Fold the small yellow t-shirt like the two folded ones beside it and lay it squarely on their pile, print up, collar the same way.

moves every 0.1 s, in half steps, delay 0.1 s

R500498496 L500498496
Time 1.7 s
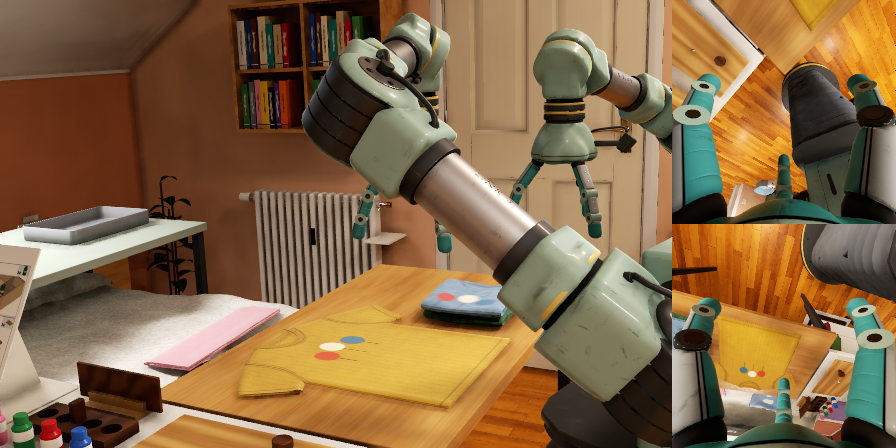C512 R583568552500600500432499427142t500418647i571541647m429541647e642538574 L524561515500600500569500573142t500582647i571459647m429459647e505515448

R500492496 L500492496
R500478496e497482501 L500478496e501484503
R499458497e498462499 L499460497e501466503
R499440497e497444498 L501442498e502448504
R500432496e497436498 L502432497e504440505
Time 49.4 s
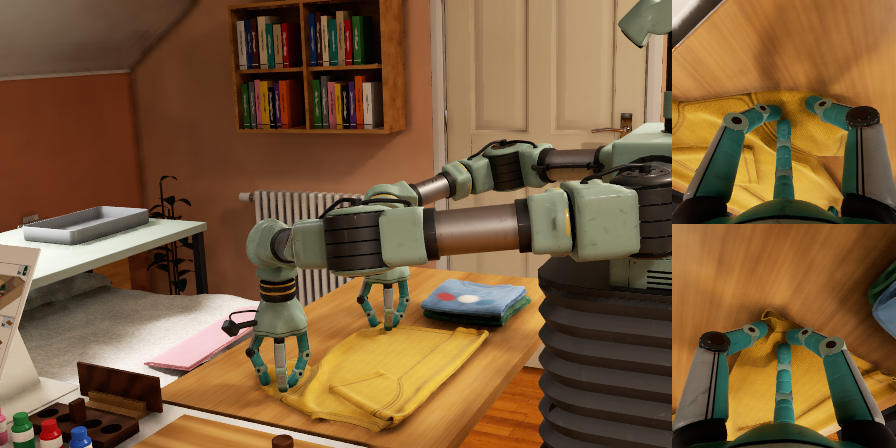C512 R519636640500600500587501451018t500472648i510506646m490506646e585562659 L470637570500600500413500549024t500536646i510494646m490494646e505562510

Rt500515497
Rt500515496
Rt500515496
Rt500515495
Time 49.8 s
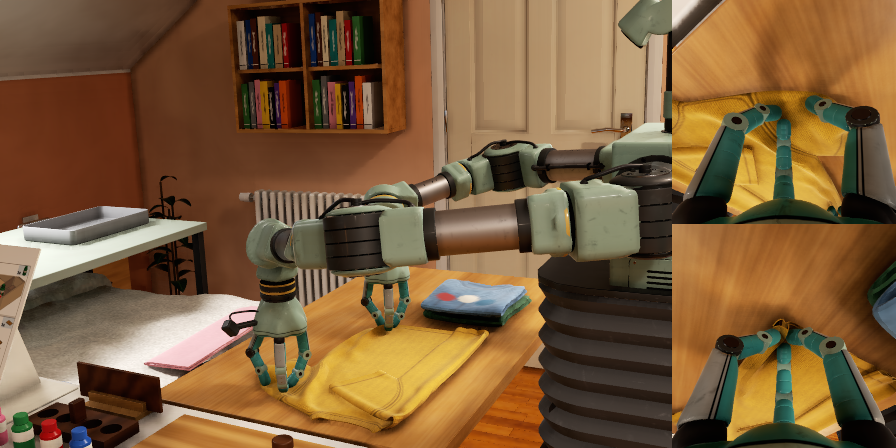C512 R519636640500600500587500451007t500488645i510506646m490506646e585562659 L470637570500600500413500549024t500536646i510494646m490494646e505562510

Rt500512495
hold
Rt500508496
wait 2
Lt500492502
Lt500490501
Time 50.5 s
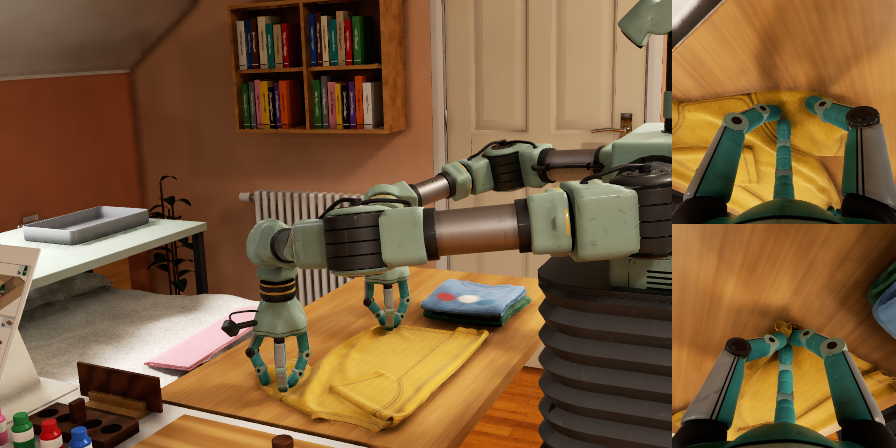C512 R519636640500600500587500451004t500495644i509508646m491508646e585562659 L470637570500600500413500549023t500536646i510494646m490494646e505562510

Lt500489501
Lt500486498
Lt500486498
Lt500485497
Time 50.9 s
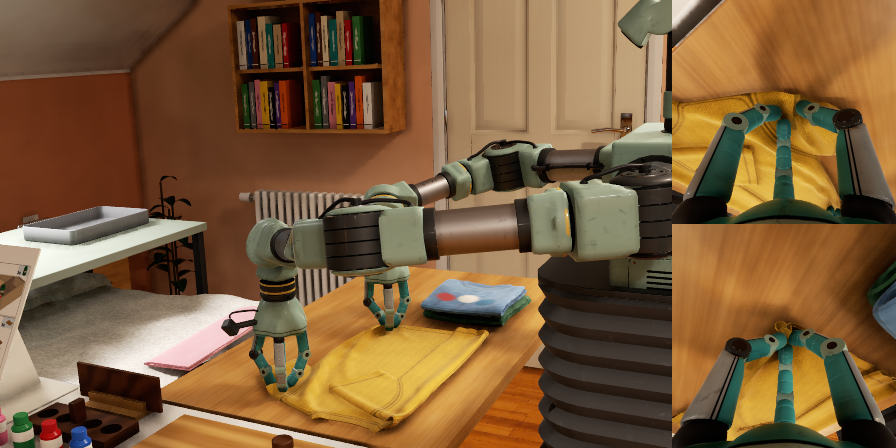C512 R519636640500600500587500451004t500495644i509508646m491508646e585562659 L470637571499600500413499549014t500521647i510494646m490494646e505562510

Lt500486496
Lt500485495
Lt500487495
hold
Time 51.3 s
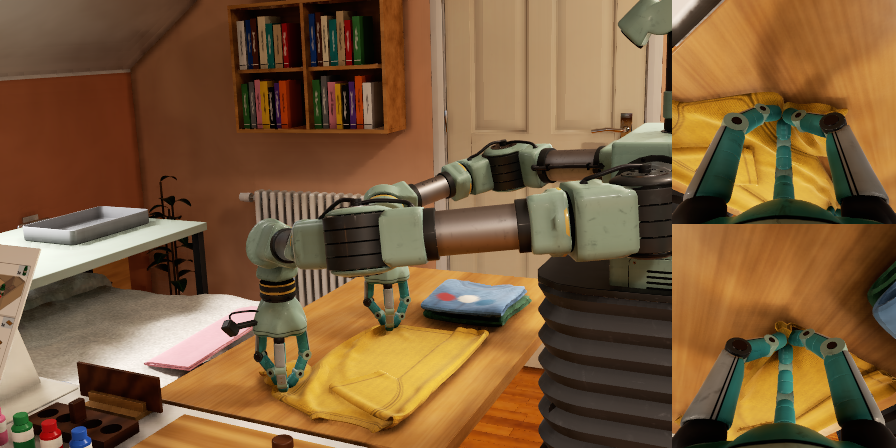C512 R519636640500600500587500451004t500495644i509508646m491508646e585562659 L470637571500600500413500549004t500505644i510493646m490493646e505562510

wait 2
R504498498 L505496499
R505494496 L507490497
R507486497 L508480495
R508480495 L509470493
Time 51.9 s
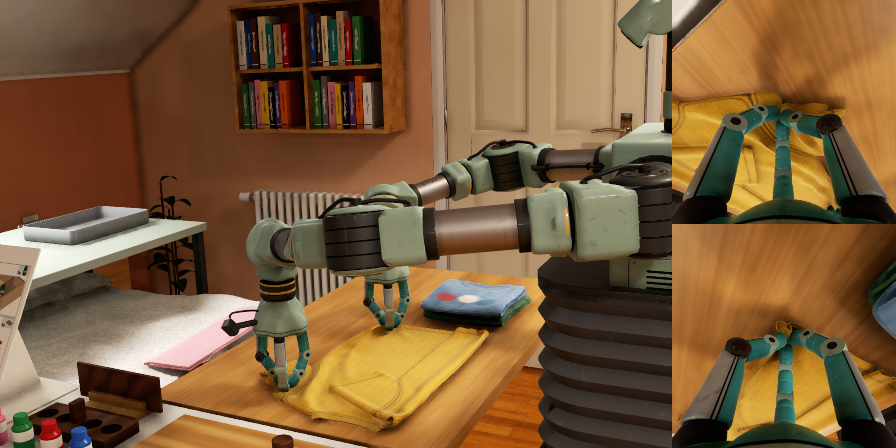C512 R519636640500600500587500451004t500495644i510508647m490508646e585562659 L470636571500600500413500549004t500503643i510492647m490492647e505562510

R508476498 L510464494
R508474498 L512462495
R507476497 L509466496
R505480499 L509474496
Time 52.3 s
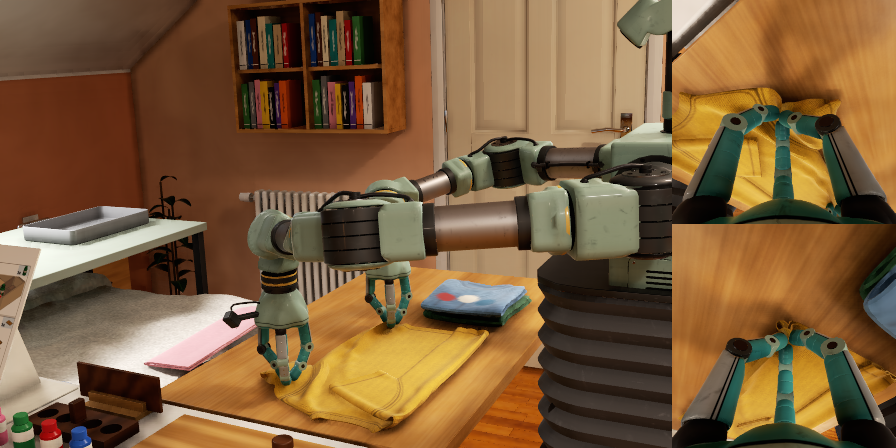C512 R520634639500600500587500451004t500496644i510509647m490509647e586560659 L471632570500600500413500549003t500502642i511492647m489492647e505559508

R504486498 L507484497
L504490498
hold
hold
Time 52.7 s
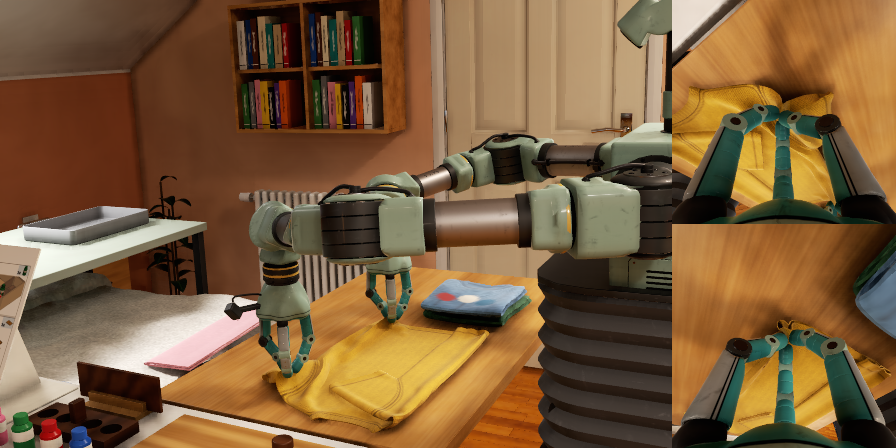C512 R520631639500600500587500451004t500496644i510509647m490509647e586559660 L472629569500600500413500549003t500502642i511491647m489492647e504557507

R503498499
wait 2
R503496499 L505494499
R505494499 L507492497
R507492497 L510486494
R510488494501500503500 L515480490501500503500
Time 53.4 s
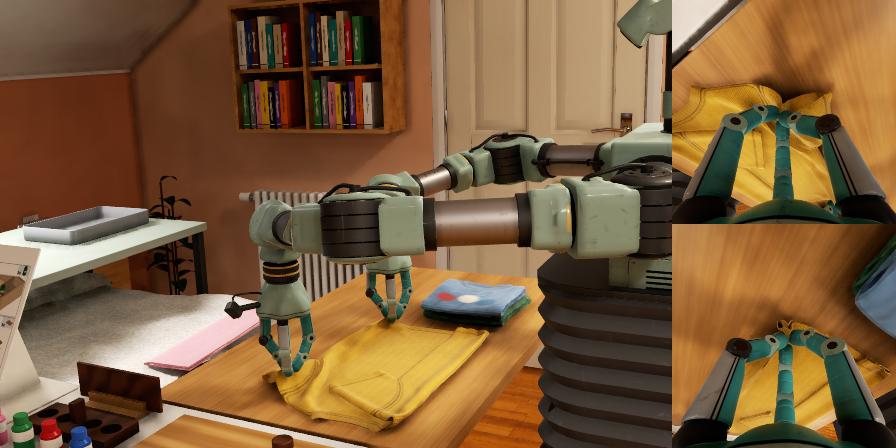C512 R520631639500600500587500451004t500496644i510509647m490509647e586559660 L472629569500600500413500549003t500502642i511491647m489492647e504557507

R513486494502500504500 L523476488502500504500
R517484491501500505500 L530472485
R520484491503500507500 L534472483502500504500
R521486489 L535474481502500504500
